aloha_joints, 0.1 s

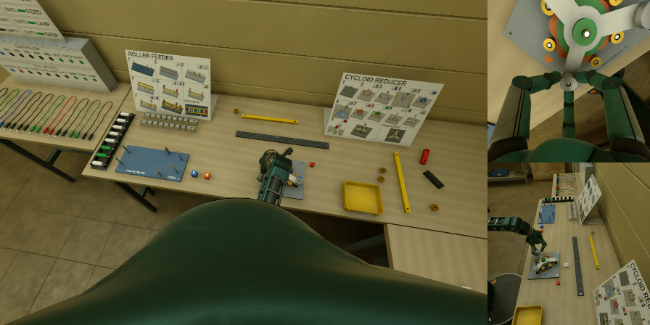R joints 24 9 84 19 -57 149, 468 -142 73, 0 0 -100, -100 -2 0, 27, tips 0 -23 152, 18 11 152, -18 11 152. Torso joints 825. Base. Camera 95 -5 902, 48 -4 -88, -8 -100 0
[0.423, 0.153, 1.460, 0.332, -0.993, 2.605, 0.18, 0.000, -0.023, 0.152, 0.018, 0.011, 0.152, -0.018, 0.011, 0.152, 0.825, 0.000, 0.000, 0.000]

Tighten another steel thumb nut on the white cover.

[0.488, 0.214, 1.376, 0.589, -1.201, 2.089, 0.20, 0.000, -0.025, 0.151, 0.020, 0.012, 0.151, -0.019, 0.012, 0.151, 0.825, 0.000, 0.000, 0.000]
